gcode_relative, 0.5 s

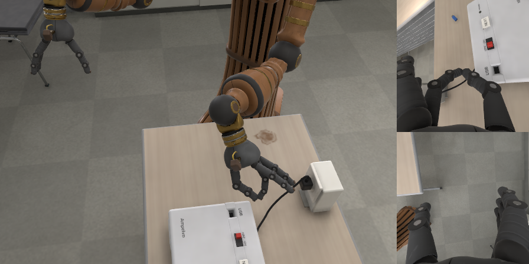R 685 -244 993, 36 18 -91, 68 -72 13, 126, tips 0 -75 145, 23 74 147, 0 74 147, -23 74 147. L 636 432 895, 26 67 -70, 51 -71 -49, 0, tips 0 7 144, 23 -93 137, 0 -7 147, -23 -90 138. Camera 1059 573 1678, -49 -38 -78, -61 79 0

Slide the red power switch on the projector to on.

T2 G91 G1 X43.1 Y-3.1 Z-10.8 A-17.4 B-6.5 C7.4 S0.0
